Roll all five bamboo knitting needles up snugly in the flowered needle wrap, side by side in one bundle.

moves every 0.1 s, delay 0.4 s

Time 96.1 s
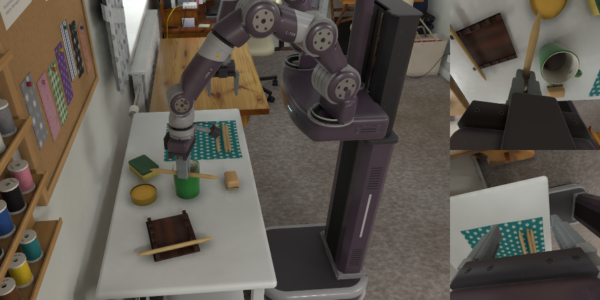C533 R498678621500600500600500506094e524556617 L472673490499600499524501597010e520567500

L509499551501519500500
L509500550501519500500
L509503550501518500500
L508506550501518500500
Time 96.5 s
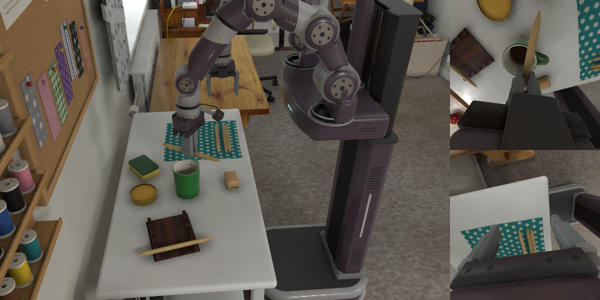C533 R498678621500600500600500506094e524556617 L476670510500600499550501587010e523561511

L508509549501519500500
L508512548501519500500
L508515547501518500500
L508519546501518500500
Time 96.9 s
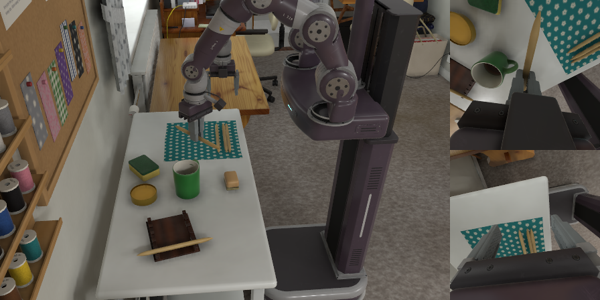C533 R498678621500600500600500506094e524556617 L479671531499600499571501570010e524559522

L507522545501519500500
L507525544501519500500
L508526543501518500500
L508526543501518500500
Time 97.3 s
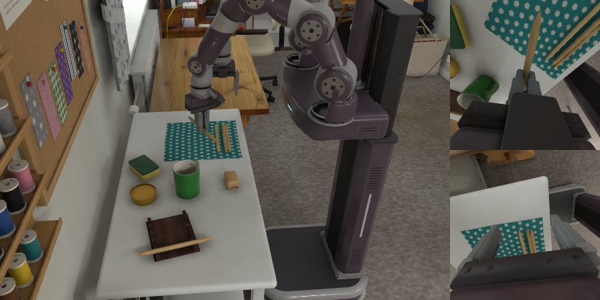C533 R498678621500600500600500506094e524556617 L483676552500600499587501548010e524563534

L508527541501518500500
L506528530501513500500
L503526517501507501500
L502517507501504501500
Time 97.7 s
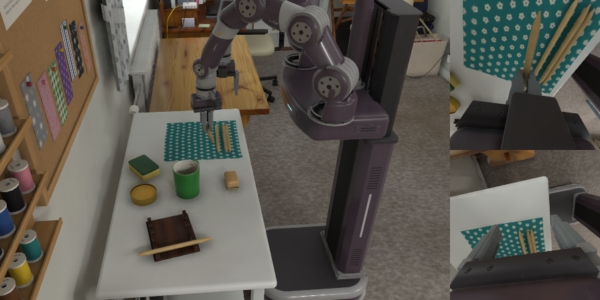C533 R498678621500600500600500506094e524556617 L486686568500600499597500526010e522572547

hold
hold
hold
hold
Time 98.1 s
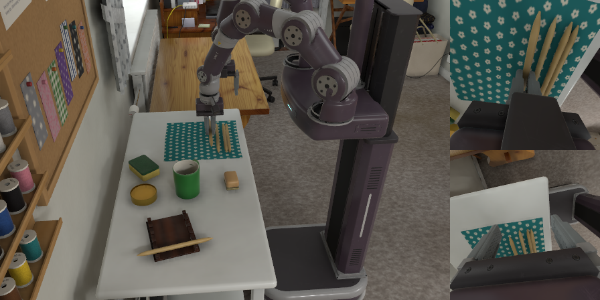C533 R498678622500600500600500506094e524556617 L488697581500600499600500508010e521583556

hold
hold
L501499498
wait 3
L502507500
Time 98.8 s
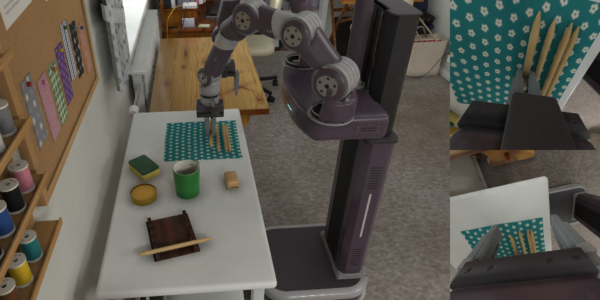C533 R498678622500600500600500506094e524556617 L488699581500600500600500506010e520584557

L503512500
L505509500
L508503500
L509500500
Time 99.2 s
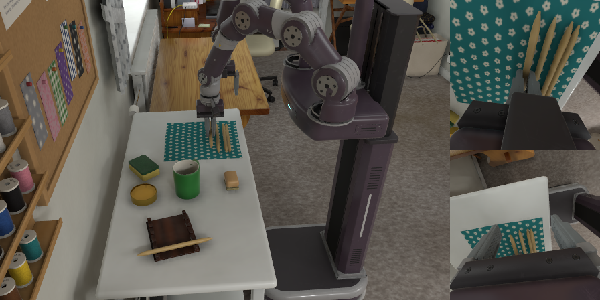C533 R498678621500600500600500506094e524556617 L488699581500600500600500506010e520584556

L507499500
L506499500500500499500
L505499499
L502500499
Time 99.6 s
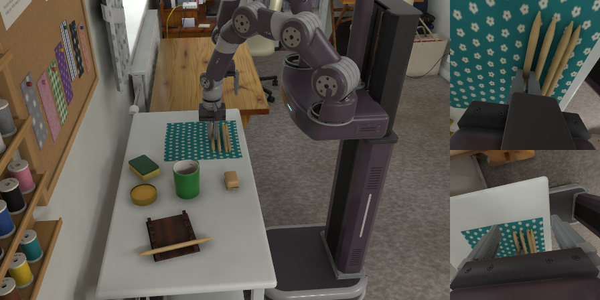C533 R498678622500600500600500506094e524556617 L490703581500600500600500506010e520586558

L499500499500500500510
L499500499500500500505
hold
hold
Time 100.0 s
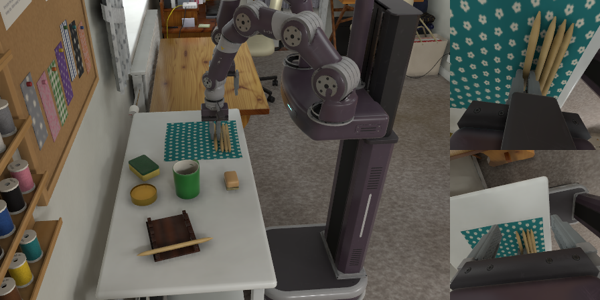C533 R498678622500600500600500506094e524556617 L492703581500600500600500506010e521586558

L501497499
L501486497500499500500
L500474492500497500500
L497469476500491501500
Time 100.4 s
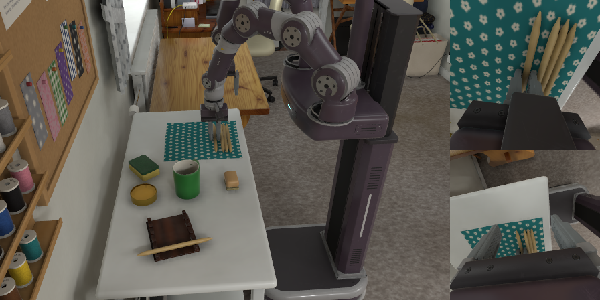C533 R498678621500600500600500506094e524556617 L492703581501600500600499506015e521586558

L495470461500485500505
L494471452500481500500
L494472450500480500500
L494474450500480499500
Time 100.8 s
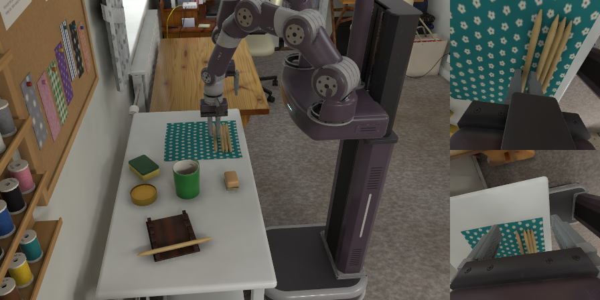C533 R498678622500600500600500506094e524556617 L491696579500600500600500510015e522582556

L493476449499480499500
L493479448499480500500
L493483447499481500500
L493487446499481500500
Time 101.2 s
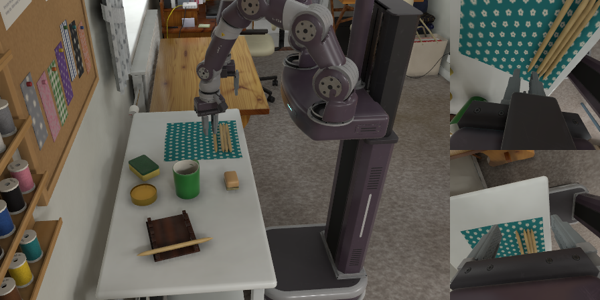C533 R498678621500600500600500506094e524556617 L488685562499600501594500533020e523569543

L493490445499480499500
L493493444499480499500
L492496443499480500500
L492499443499481500500
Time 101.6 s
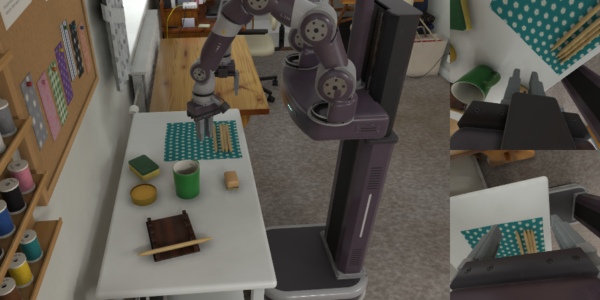C533 R498678621500600500600500506094e524556617 L485676540500600501581500559020e524562529

L492499443499480500500
L492499443499480500500
L493500443498480500500
L493501443498480500500
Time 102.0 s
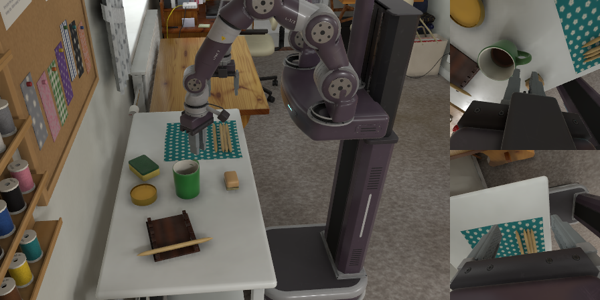C533 R498678621500600500600500506094e524556617 L480673514500600501558499582020e524561516

L492501444499480500500
L493503449499480500500
L493506452499481501500
L493511451499481501500
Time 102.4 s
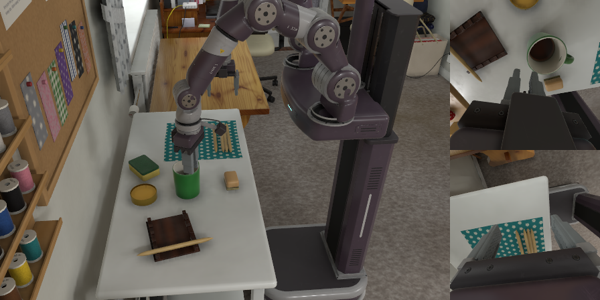C533 R498678621500600500600500506094e524556617 L476673490500600501531499595020e522563503

L493516449499482500500
L494524450499482500500
L494530455499482501500
L495532465499485501500
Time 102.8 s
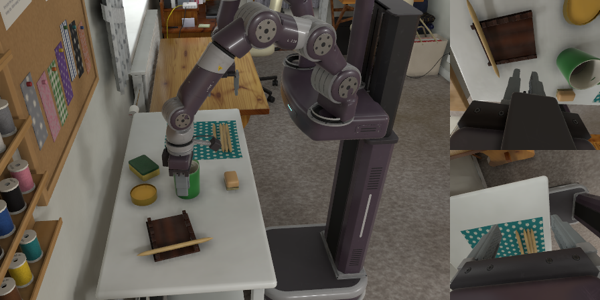C533 R498678621500600500600500506094e524556617 L472675472500600501507499600020e519569491

L497530477499490500500
L499518489499495501500
L500506497499498501500
L501500500
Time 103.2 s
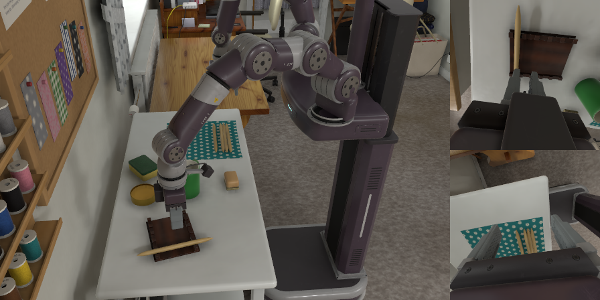C533 R498678621500600500600500506094e524556617 L468686449500600501477499597020e515583478

hold
hold
hold
L501499501
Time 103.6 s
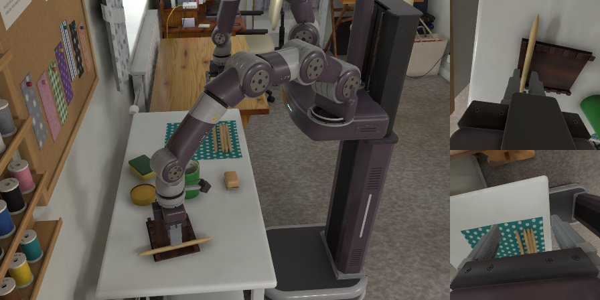C533 R498678621500600500600500506094e524556617 L467693445500600501471499596020e514592474

L501499502
hold
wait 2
L500506501
L500513501
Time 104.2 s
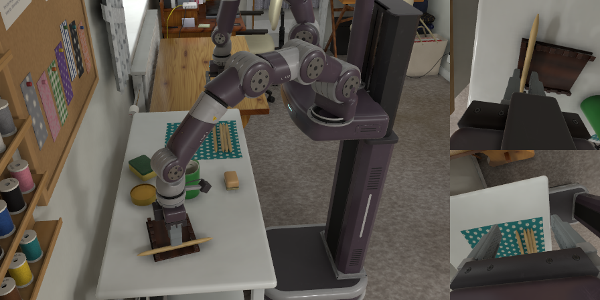C533 R498678621500600500600500506094e524556617 L468693445500600500471500596020e514592474

L501516501499500500500
L501514501
L501509501
hold
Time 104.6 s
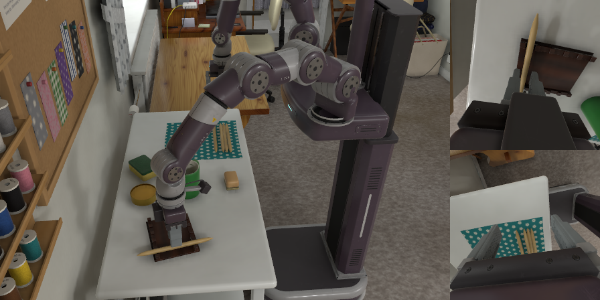C533 R498678621500600500600500506094e524556617 L467695445500600500471500596020e513593474

L501500500
L501499500500500500480
hold
hold
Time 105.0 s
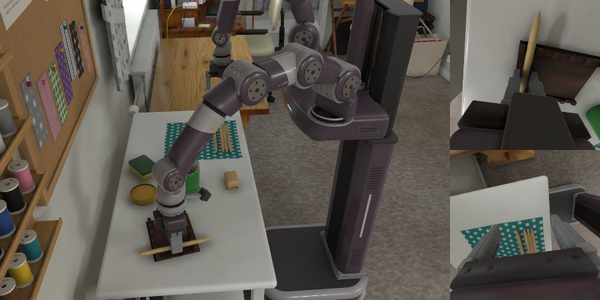C533 R498678621500600500600500506094e524556617 L467700445500600500471500596020e512597474

hold
hold
hold
L501496501
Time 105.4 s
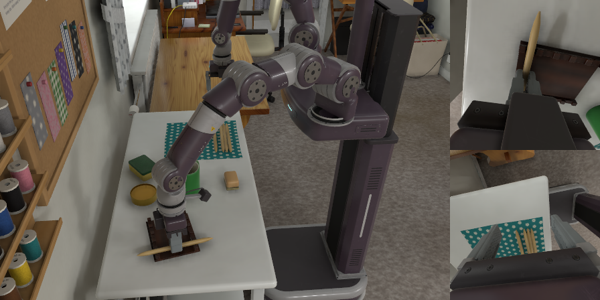C533 R498678621500600500600500506094e524556617 L467701445500600500471500596010e512598474

L501486503
L501475507500501500500
L503469520500507500500
L505469533500514500500
L506471542500518500500
L506472545501518499500
L506474546501518499500
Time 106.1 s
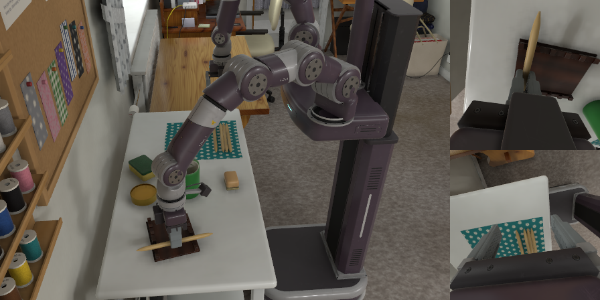C533 R498678621500600500600500506094e524556617 L468696446500600499471500596010e513593475

L506475547501519499500
L506477548501519499500
L506480549501518499500
L506484549501518500500
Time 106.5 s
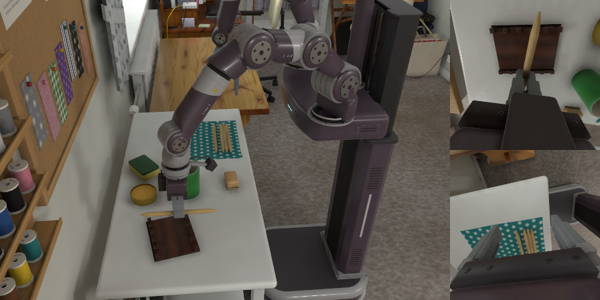C533 R498678621500600500600500506094e524556617 L470683462499600499494501600010e516577485

L506487551501519500500
L507491552501519499500
L506494552501518499500
L506496553501518500500
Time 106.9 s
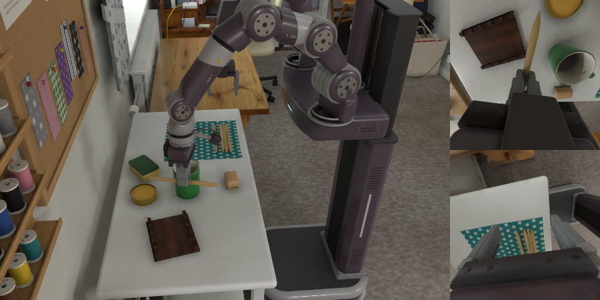C533 R498678621500600500600500506094e524556617 L472674482500600499521501598010e520566497

L507498554501519500500
L507501553501519500500
L506502552501518500500
L506505552501518500500
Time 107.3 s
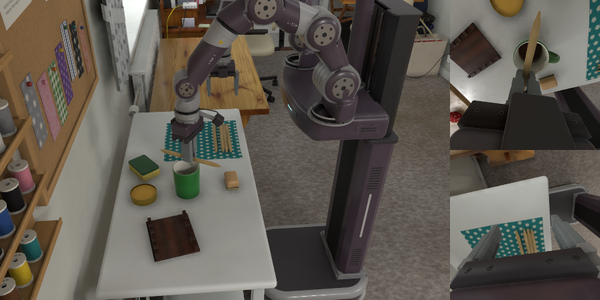C533 R498678621500600500600500506094e524556617 L475670501500600499544501590010e523561509

L507509551501518500500
L506513550501519500500
L506515549501519500500
L506519548501518500500
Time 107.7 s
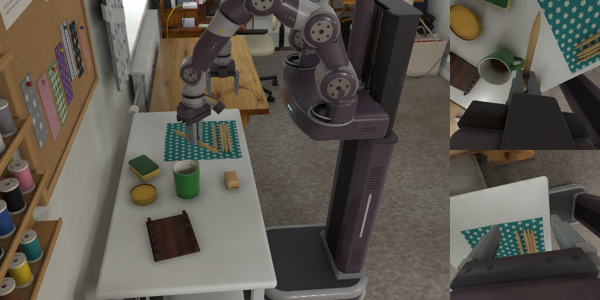C533 R498678621500600500600500506094e524556617 L478670523500600499567501574010e525560521

L506522548501518500500
L506524547501519500500
L505526545501519501500
L506527545501518501500
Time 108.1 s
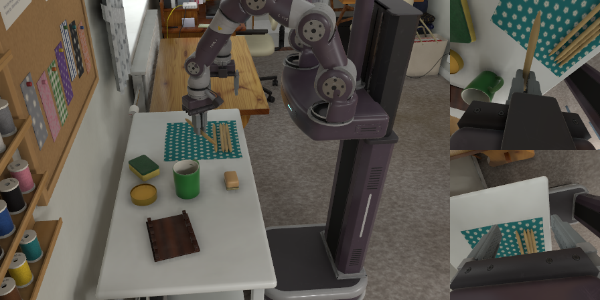C533 R498678621500600500600500506094e524556617 L481674545500600499584501554010e524564533

L506527543501517500500
L504527532501513500500
L502526518502508501500
L501516507
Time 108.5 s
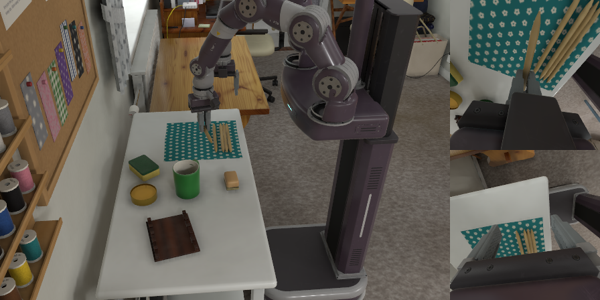C533 R498678621500600500600500506094e524556617 L484684565500600499596500529010e521573546

L501505502
L501501500500500500500
hold
hold
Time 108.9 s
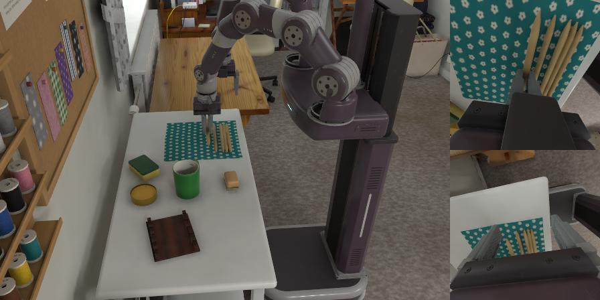C533 R498678622500600500600500506094e524556617 L486697581500600499600500506010e520584555

hold
hold
L501498498
hold
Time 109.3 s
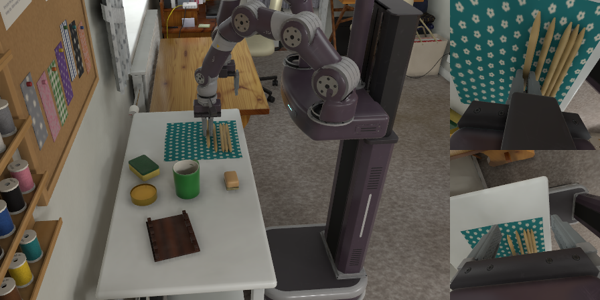C533 R498678621500600500600500506094e524556617 L486699581500600500600500506010e520585556

hold
hold
R505505496500500500460 L501503499
R509512492500500500460 L502507498
R511515491500500500460 L502509498
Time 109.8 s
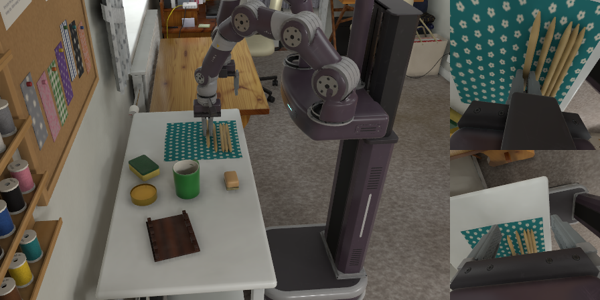C533 R498678621500600500600500506094e524556617 L486699581500600500600500506010e520585556

R511515491500501500476 L502508499
R511514491 L505505500
R511514491 L507501500
R511514491 L508499500
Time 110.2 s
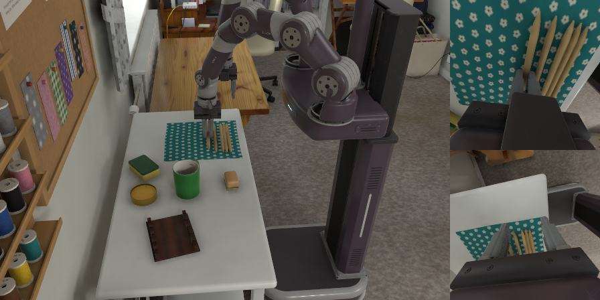C533 R499680620500600500600500506059e523558617 L486700581500600500600500506010e519586556

R511515491 L507499500
R511514491 L506499499
R511514491 L505499499
R511514491 L502500499
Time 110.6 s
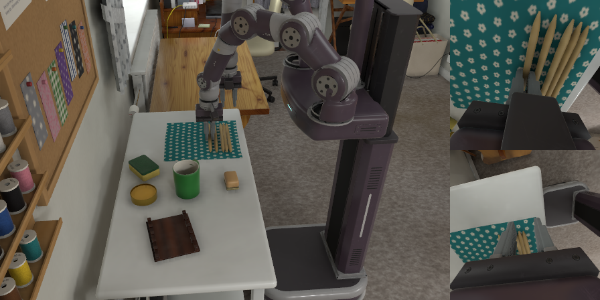C533 R504688616500600500600500505035e519562615 L488703581500600500600500506010e519588557

R509512492 L500500500500500500510
R506506495500501500500 L499500499500500500505
R502501498
hold
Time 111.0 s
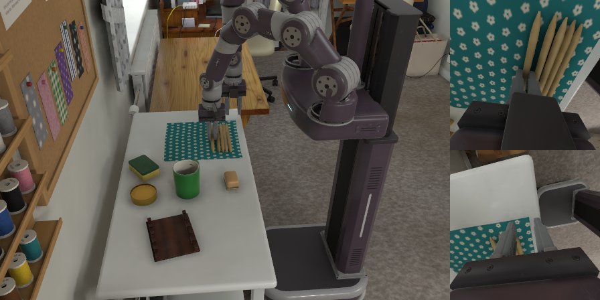C533 R508695612500600500600500505035e516568613 L490703581500600500600500506010e520587557

L502497499
L503487498
L506478494
L517480482
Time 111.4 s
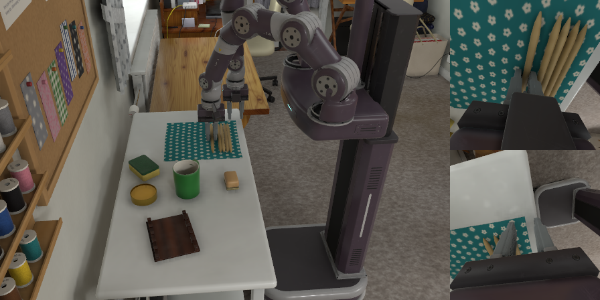C533 R510698611500600500600500504035e514571611 L489703581500600500600500506015e520587557

L528488469500500499519
L534493463
L535496461
L536497461
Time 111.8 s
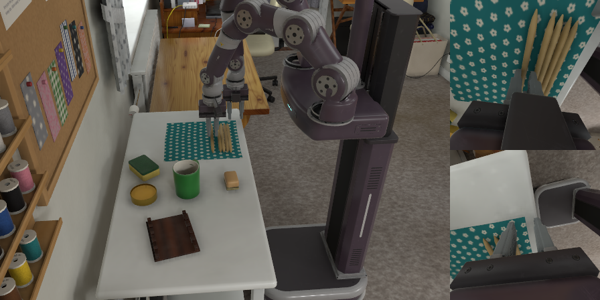C533 R510698611500600500600500504035e514571611 L491697579499600500600501506015e522583556

L535498463
L530505471
L524511479
L514508489
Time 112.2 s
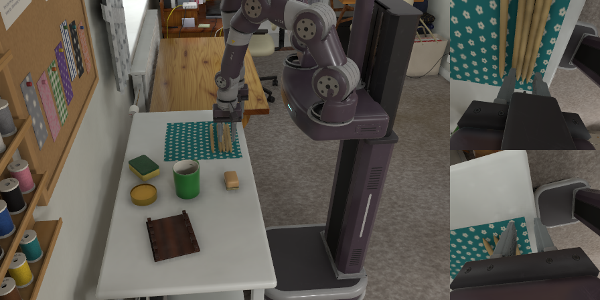C533 R510698611500600500600500504035e514571611 L503695565500600500600500506034e526573549

hold
L501500499
hold
hold
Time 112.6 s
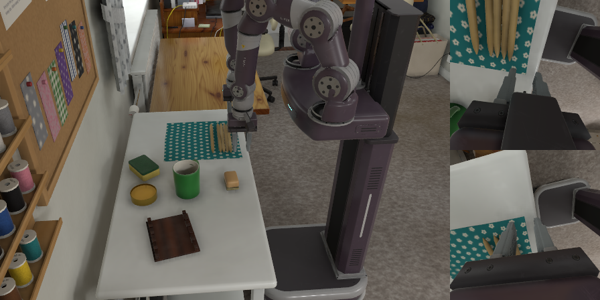C533 R510698611500600500600500504035e514571611 L516697552500600500600500506034e528571544

L501499500
R502499499
L501499501
hold
hold
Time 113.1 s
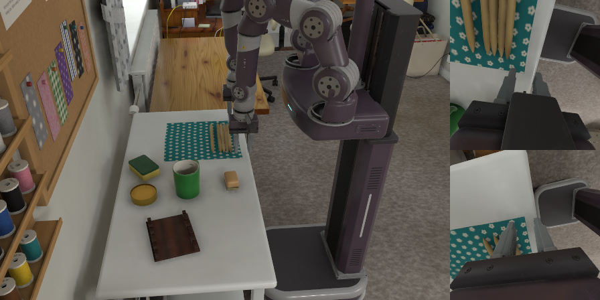C533 R510698611500600500600500504035e514571611 L516697551500600500600500506034e528571544

hold
R498502500500499501487 L499503498500500502488
R494508501500498503500 L495509497500500504500
R494510501500498504500 L494511497
R498508500 L497507498500499502500
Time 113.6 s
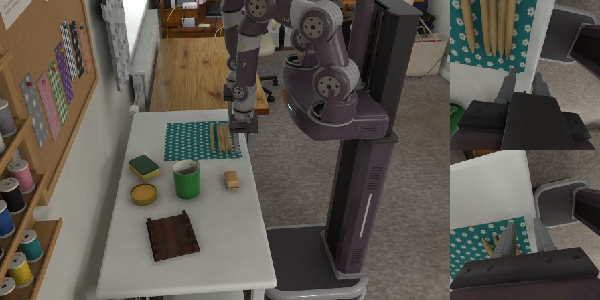C533 R510697611500600500600500504035e514571611 L516697552500600500600500506034e528571544

R500504500 L500504500
R501502500 L501502500
R501501500 L501501500
R500501500 L500501499
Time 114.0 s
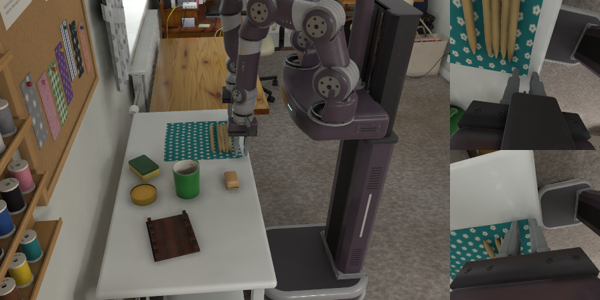C533 R508700611497600500600503506022e512574612 L514701551497600500600503506022e529575543

R500501499 L501502499
R501501499 L501502500
L501501500
L500501500
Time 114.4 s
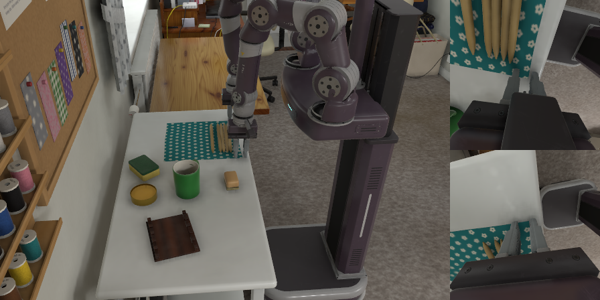C533 R508702611496600500600504506022e511576612 L514702551496600500600504507022e530577543

R500501500 L499501499
R497501500500500499500 L496502499500500499500
R495501499500500498490 L494501499500500499488
R494502499500500498500 L493501499500501499500
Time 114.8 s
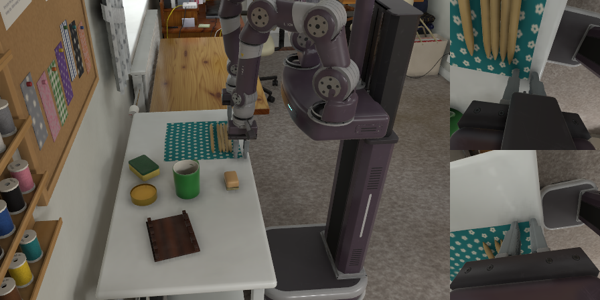C533 R508702611496600500600504506022e511576612 L514703551496600500600504507022e530578543

R496502499500500498494 L495501498500501499488
R497502500500500499495 L497501498
R499502500500500500495
hold
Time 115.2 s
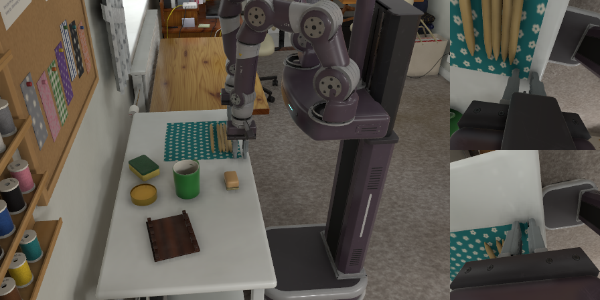C533 R507702611497600500600503506011e511576612 L513703551498600500600502507012e527577544

hold
hold
hold
hold
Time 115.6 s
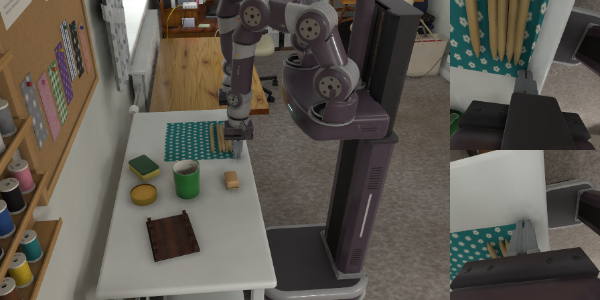C533 R505702611499600500600501507003e510576612 L512703551498600500600502506002e524577544

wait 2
R495494500 L496494499
R491486500500501499500 L492486498500500499500
R489482499 L490482498500499498500
R488482499 L489482498
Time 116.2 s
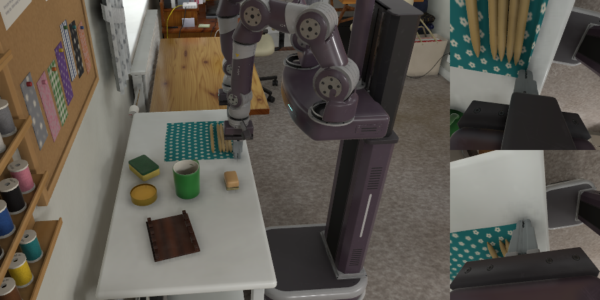C533 R505702611498600500600502507002e510576612 L512703551498600500600502506002e524577544

R487484499500500499500 L487484497
R485486499 L485486497
R483489499 L483489498
R481492500 L481491498
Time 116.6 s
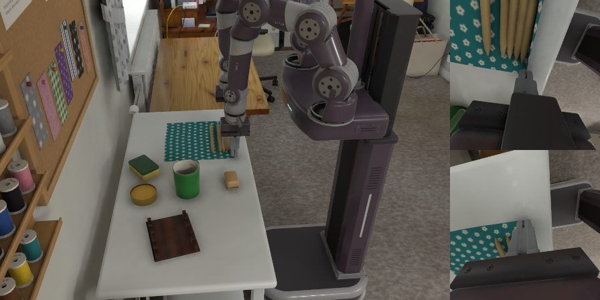C533 R503699611499600500600501506002e512572611 L509700551499600500600501506002e524573542

R481496499 L481495497
R480499499 L480499497
R481504499 L482505497
R482508499 L483509497
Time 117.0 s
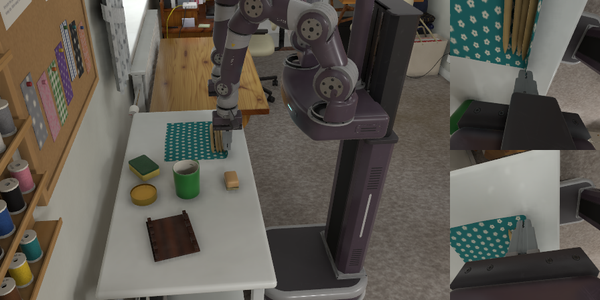C533 R495692611500600500600500506002e513567611 L502693550500600500600500507002e524570539

R484512500501500501500 L485512497
R488513500 L488513498
R492511500 L492510498
R495506500500500501516 L496506498500500501516
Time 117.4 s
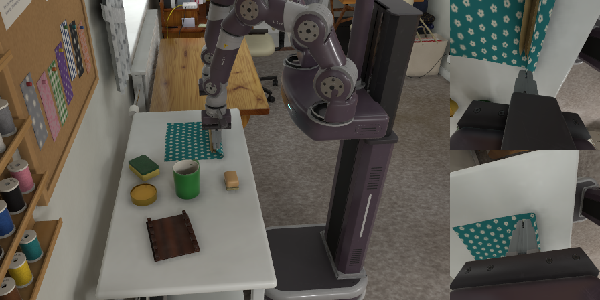C533 R487691610501600499600499506002e511569611 L493693550501600500600499507002e521572538

R497504500 L497504499
R496503501 L495503499
R492501500501500500500 L492501499
R487498499501500500512 L488498498500500500512
